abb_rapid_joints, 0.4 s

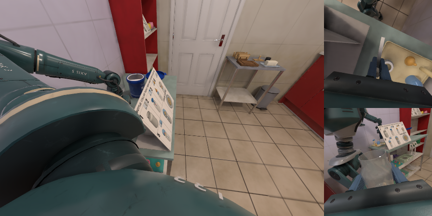R joints 74 77 -120 93 -7 81 -136, 285 -274 110, -23 97 -10, 97 23 1, 64. L joints 49 125 -80 124 -76 62 -131, 171 492 121, -7 -12 -99, -80 60 -1, 9. Torso joints 403. Base. Head 50 42. Camera 83 63 538, 48 57 -67, 77 -64 0
T_ROB_R: MoveAbsJ [73.6,77.5,-119.6,93.0,-7.3,81.4,-135.7], vmax, fine, tool0;
T_ROB_R: g_MoveTo 63.7;
T_ROB_L: MoveAbsJ [49.0,124.6,-79.7,123.8,-76.3,62.1,-131.0], vmax, fine, tool0;
T_ROB_L: g_MoveTo 8.9;
Set_torso [403.5];
Set_base [0.0,0.0,0.0];
Set_head [50.0,42.1];

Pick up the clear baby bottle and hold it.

T_ROB_R: MoveAbsJ [73.8,77.7,-119.5,93.5,-7.5,81.0,-135.4], vmax, fine, tool0;
T_ROB_R: g_MoveTo 53.8;
T_ROB_L: MoveAbsJ [49.1,124.6,-80.0,123.5,-76.2,61.9,-131.5], vmax, fine, tool0;
T_ROB_L: g_MoveTo 5.8;
Set_base [-2.1,5.1,-0.7];
